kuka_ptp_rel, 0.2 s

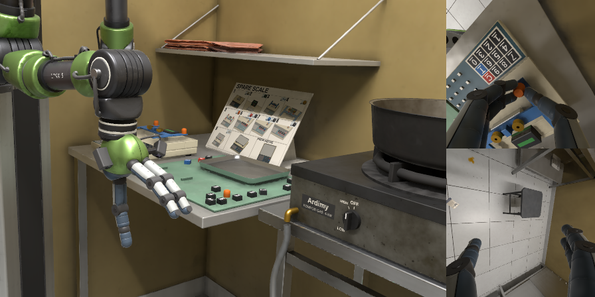R joints 35 -22 118 0 -100 0, 335 -397 148, 48 -34 -81, 66 -47 59, 126, tips 0 -75 146, 12 74 147, -12 74 147. L joints 104 13 76 9 -56 164, -30 725 111, 0 -9 -100, -1 100 -9, 9, tips 0 13 144, 12 -13 146, -12 -12 146. Torso joints 843. Base. Camera 498 -1076 423, -8 97 -21, 99 9 5

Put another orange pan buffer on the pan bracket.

L: PTP_REL {A1 0.02, A2 0.03, A3 -0.75, A4 0.09, A5 0.70, A6 -0.16}
L: GRIP(0.0)
